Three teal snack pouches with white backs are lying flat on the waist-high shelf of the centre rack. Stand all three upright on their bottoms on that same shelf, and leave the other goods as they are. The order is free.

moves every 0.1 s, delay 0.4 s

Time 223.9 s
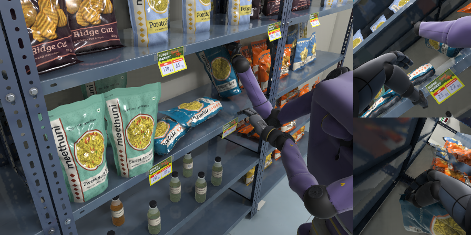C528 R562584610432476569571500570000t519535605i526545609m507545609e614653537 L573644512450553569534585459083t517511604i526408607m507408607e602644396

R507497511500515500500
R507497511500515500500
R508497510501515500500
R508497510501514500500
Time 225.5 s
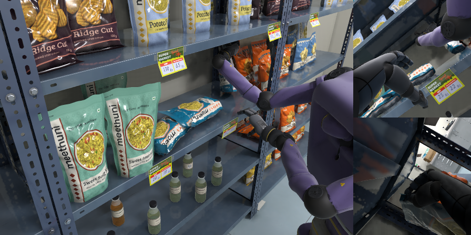C528 R571584626488475596599500512000t519535605i526545609m507545609e604634546 L573644512450553569534585459083t517511604i526408607m507408607e602644396

R501497498
hold
R502497498
hold
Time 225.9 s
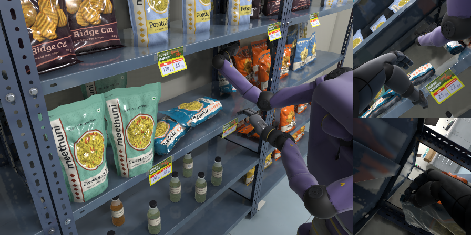C528 R571584626488476596599500512000t519533606i526544609m507544609e604634546 L573644512450553569534585459083t517511604i526408607m507408607e602644396

hold
hold
hold
hold
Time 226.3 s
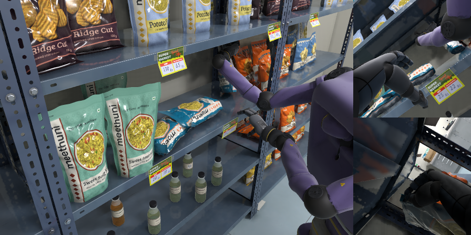C528 R571584626488476596599500512000t519533606i526543608m507543608e604634546 L573644512450553569534585459083t517511604i526408607m507408607e602644396

hold
hold
hold
hold
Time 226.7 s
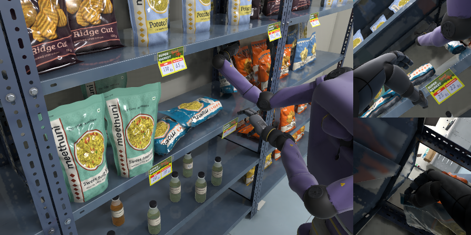C528 R571584626488476596599500512000t518534605i526543608m507543608e604634546 L573644512450553569534585459083t517511604i526408607m507408607e602644396

hold
hold
Rt502524488
hold
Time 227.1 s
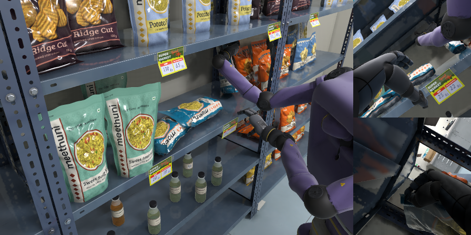C528 R571584626488476596599500512000t519535605i526544609m507544609e604634546 L573644512450553569534585459083t517511604i526408607m507408607e602644396

hold
hold
hold
hold
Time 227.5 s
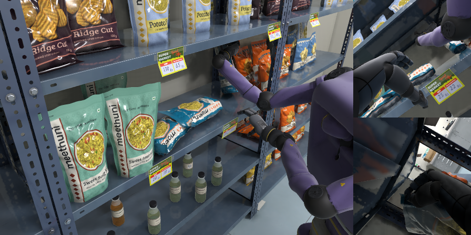C528 R571584626488476596599500512000t519535605i526544609m507544609e604634546 L573644512450553569534585459083t517511604i526408607m507408607e602644396

hold
hold
hold
hold
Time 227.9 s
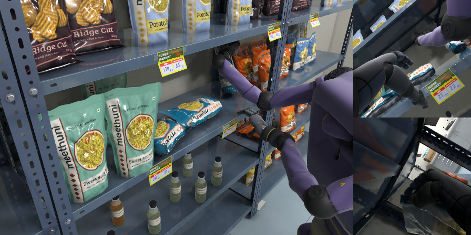C528 R571584626488476596599500512000t518535605i526544609m507544609e604634546 L573644512450553569534585459083t517511604i526408607m507408607e602644396

hold
hold
hold
hold
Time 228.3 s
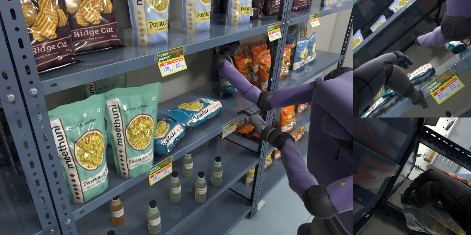C528 R571584626488476596599500512000t519534605i526544609m507544609e604634546 L573644512450553569534585459083t517511604i526408607m507408607e602644396

hold
hold
hold
hold
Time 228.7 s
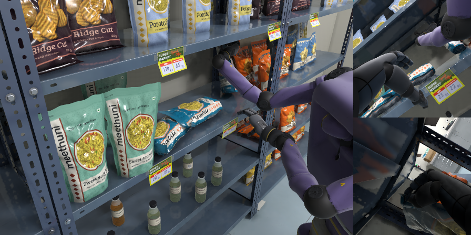C528 R571584626488476596599500512000t520533605i526544609m507544609e604634546 L573644512450553569534585459083t517511604i526408607m507408607e602644396

hold
hold
hold
hold
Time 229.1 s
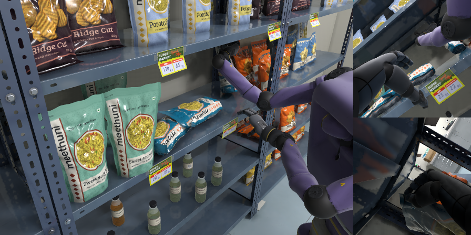C528 R571584626488476596599500512000t520534605i526543608m507543608e604634546 L573644512450553569534585459083t517511604i526408607m507408607e602644396

hold
hold
hold
hold
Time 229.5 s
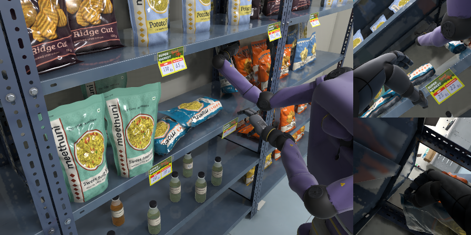C528 R571584626488476596599500512000t519534605i526544609m507544609e604634546 L573644512450553569534585459083t517511604i526408607m507408607e602644396

hold
hold
hold
hold
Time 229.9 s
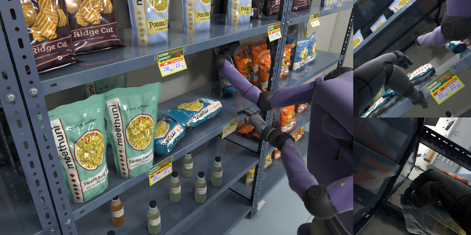C528 R571584626488476596599500512000t520534605i526543608m507543608e604634546 L573644512450553569534585459083t517511604i526408607m507408607e602644396

hold
hold
hold
hold
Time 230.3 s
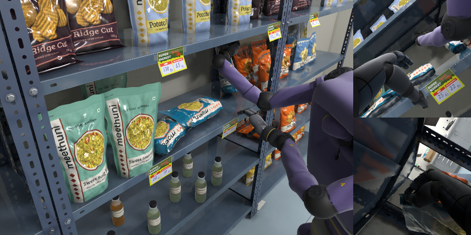C528 R571584626488476596599500512000t521534605i526543608m507543608e604634546 L573644512450553569534585459083t517511604i526408607m507408607e602644396

hold
hold
hold
hold
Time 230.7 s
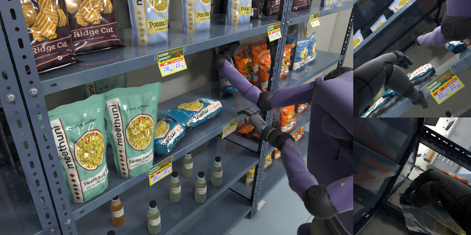C528 R571584626488476596599500512000t521534605i526543608m507543608e604634546 L573644512450553569534585459083t517511604i526408607m507408607e602644396

hold
hold
hold
hold
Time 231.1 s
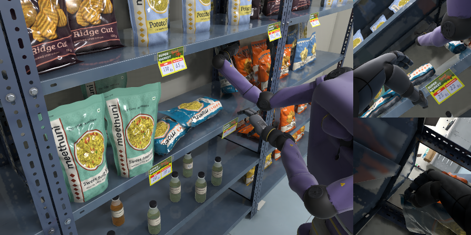C528 R571584626488476596599500512000t520534605i526543608m507543608e604634546 L573644512450553569534585459083t517511604i526408607m507408607e602644396

hold
hold
hold
hold
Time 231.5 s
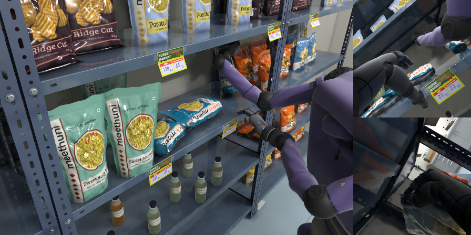C528 R571584626488476596599500512000t520534605i526543608m507543608e604634546 L573644512450553569534585459083t517511604i526408607m507408607e602644396

hold
hold
hold
hold
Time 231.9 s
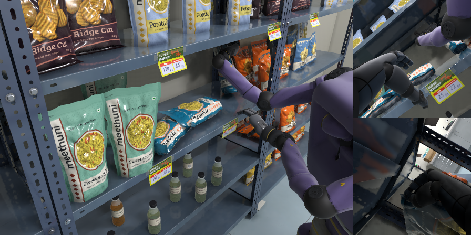C528 R571584626488476596599500512000t519534605i526543608m507543608e604634546 L573644512450553569534585459083t517511604i526408607m507408607e602644396

hold
hold
hold
hold
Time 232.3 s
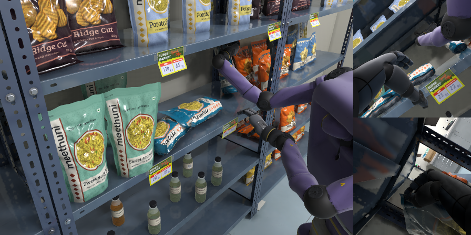C528 R571584626488476596599500512000t520535605i526543608m507543608e604634546 L573644512450553569534585459083t517511604i526408607m507408607e602644396

hold
hold
hold
hold
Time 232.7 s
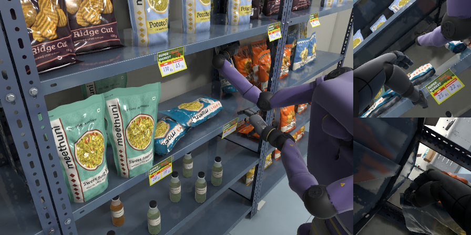C528 R571584626488476596599500512000t521535605i526544609m507544609e604634546 L573644512450553569534585459083t517511604i526408607m507408607e602644396

hold
hold
hold
hold
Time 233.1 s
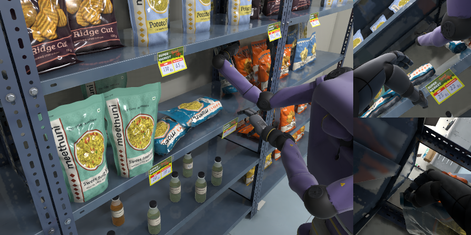C528 R571584626488476596599500512000t521535605i526543608m507543608e604634546 L573644512450553569534585459083t517511604i526408607m507408607e602644396

hold
hold
hold
hold
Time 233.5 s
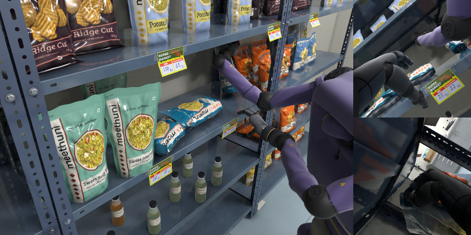C528 R571584626488476596599500512000t521535605i526543608m507543608e604634546 L573644512450553569534585459083t517511604i526408607m507408607e602644396

hold
hold
hold
hold
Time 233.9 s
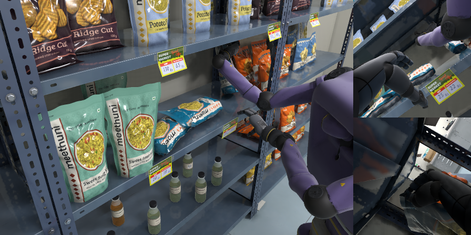C528 R571584626488476596599500512000t521535605i526542608m507542608e604634546 L573644512450553569534585459083t517511604i526408607m507408607e602644396

hold
hold
hold
hold
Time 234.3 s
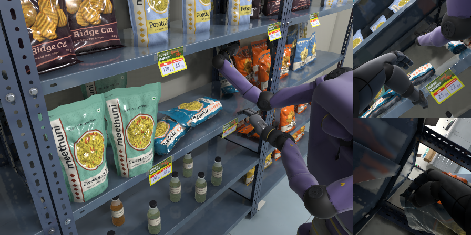C528 R571584626488476596599500512000t521535605i526542608m507542608e604634546 L573644512450553569534585459083t517511604i526408607m507408607e602644396

hold
hold
hold
hold
hold
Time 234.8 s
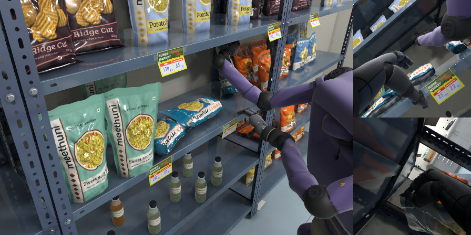C528 R571584626488476596599500512000t521535605i526542608m507542608e604634546 L573644512450553569534585459083t517511604i526408607m507408607e602644396

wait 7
R499497498
R496497498500499500500
R493498498500498500500
R489498498500497500500
R486497499500497500500
R484497499500496500500
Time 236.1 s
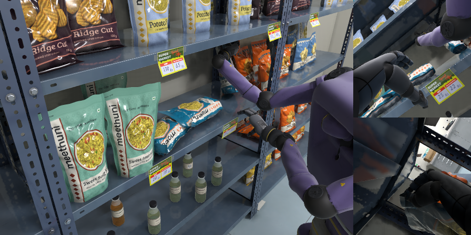C528 R570584626488476596599500513000t521535605i526542608m507542608e604634546 L573644512450553569534585459083t517511604i526408607m507408607e602644396

R484497499500495500500
R484497499500495500500
R484497500500495500500
R486497501500495500500
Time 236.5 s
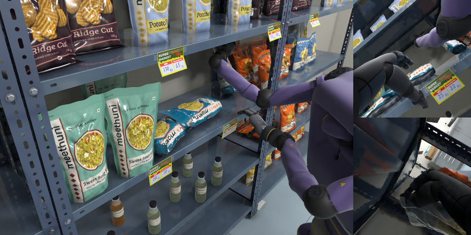C528 R564584626484476596599500517000t521535605i526542608m507542608e602631545 L573644512450553569534585459083t517511604i526408607m507408607e602644396

R487497501500494500500
R487497502500493500500
R487497503500492500500
R487497504500490500500
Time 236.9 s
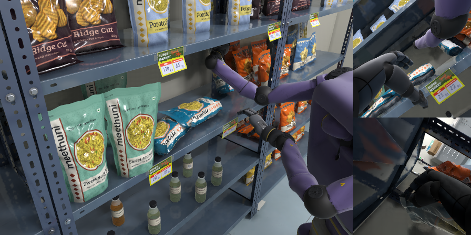C528 R556584626477476594597500524000t521535605i526542608m507542608e600627545 L573644512450553569534585459083t517511604i526408607m507408607e602644396

R487497504500490500500
R487498504500490500500
R488498504500491500500
R491498504500492500500
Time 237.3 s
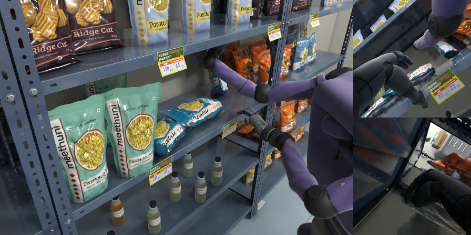C528 R549584628466476591594500535000t521535605i526542608m507542608e599624545 L573644512450553569534585459083t517511604i526408607m507408607e602644396

R494497502500494500500
R497497501500496500500
hold
hold
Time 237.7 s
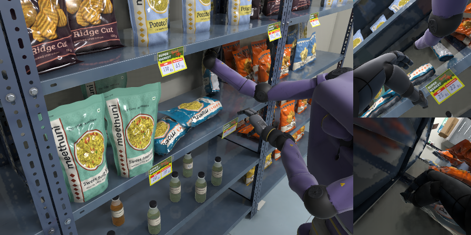C528 R542584630454476585588500547000t521535605i526542608m507542608e600623546 L573644512450553569534585459083t517511604i526408607m507408607e602644396

hold
hold
hold
hold
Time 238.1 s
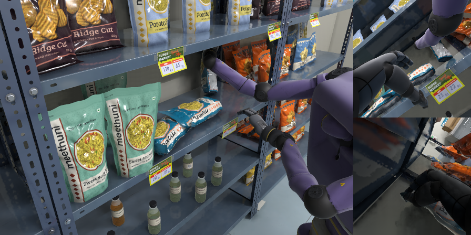C528 R540584631450476583586500552000t521535605i526543608m507542608e600623547 L573644512450553569534585459083t517511604i526408607m507408607e602644396

hold
hold
hold
hold
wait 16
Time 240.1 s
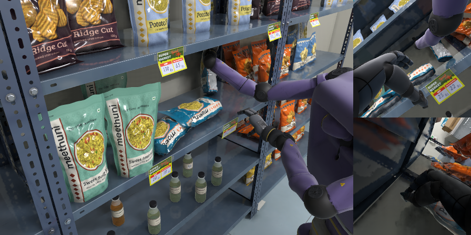C528 R541584631450476583586500552000t521535605i526543608m507542608e600623547 L573644512450553569534585459083t517511604i526408607m507408607e602644396

hold
hold
hold
hold
hold
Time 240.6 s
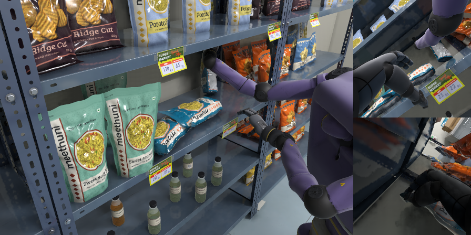C528 R541584631450476583586500552000t521535605i526543608m507542608e600623547 L573644512450553569534585459083t517511604i526408607m507408607e602644396

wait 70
R501495499
R500493501500499500500
R500492502500498500500
R499492503500497500500
R498493504500496500500
R497495504500496500500
R496496505500496500500
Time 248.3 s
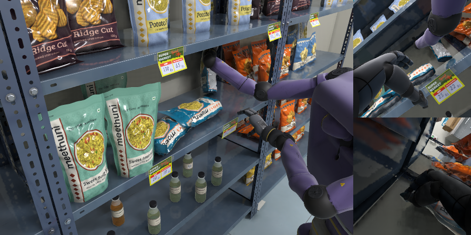C528 R540583631449476583585500553000t521535605i526543608m507542608e600622547 L573644512450553569534585459083t517511604i526408607m507408607e602644396

R496496506500496500500
R497497506500496500500
R498497505500496500500
R498496502501496500500
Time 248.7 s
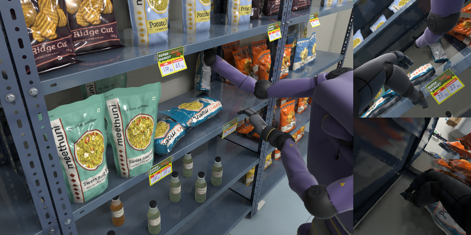C528 R538582634445476580582500557000t521535605i526543608m507542608e600621548 L573644512450553569534585459083t517511604i526408607m507408607e602644396

R499496501
R500497500500499500500
hold
hold
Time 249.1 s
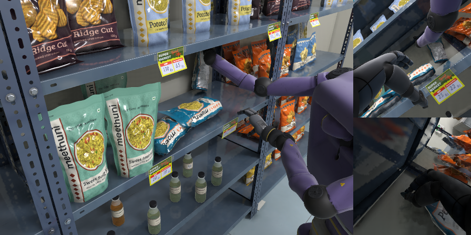C528 R536582637440476576579500562000t522535605i526543608m507542608e600618550 L573644512450553569534585459083t517511604i526408607m507408607e602644396

hold
hold
R503497497
hold
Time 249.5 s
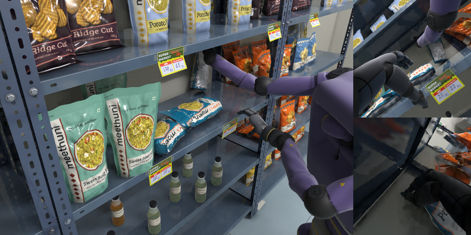C528 R535581637439476575578500563000t522535605i526543608m507542608e600617551 L573644512450553569534585459083t517511604i526408607m507408607e602644396

R503497498
hold
hold
hold
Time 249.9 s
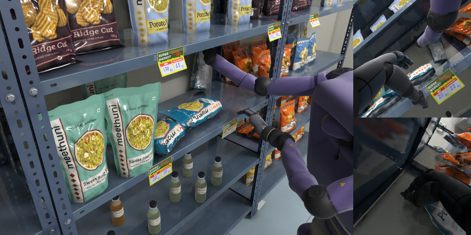C528 R535581637439476575578500563000t522535605i526543608m507542608e600618551 L573644512450553569534585459083t517511604i526408607m507408607e602644396

hold
hold
hold
hold
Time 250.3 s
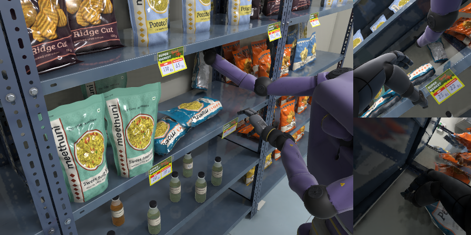C528 R535581637439476575578500563000t522535605i526543608m507542608e600618551 L573644512450553569534585459083t517511604i526408607m507408607e602644396

hold
hold
hold
hold
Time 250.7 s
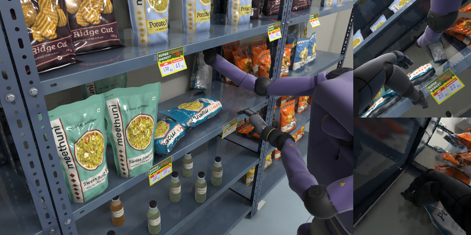C528 R535581637439476575578500563000t522535605i526543608m507542608e600618551 L573644512450553569534585459083t517511604i526408607m507408607e602644396

hold
hold
hold
hold
